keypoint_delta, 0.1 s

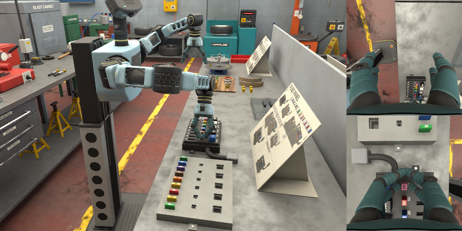R 115 542 1021, -9 90 -42, -98 -1 19, 0, tips 19 -3 130, 19 6 132, -19 17 131, -19 -17 131. L 116 345 1553, 0 100 0, 98 0 -19, 112, tips 19 66 131, 19 -66 131, -19 -66 131, -19 66 131. Base. Camera 1473, 0 40 92, 100 1 0

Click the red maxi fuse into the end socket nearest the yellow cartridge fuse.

R500496500t500524484i500459465m500500500r500500500 L500500500 B500500500
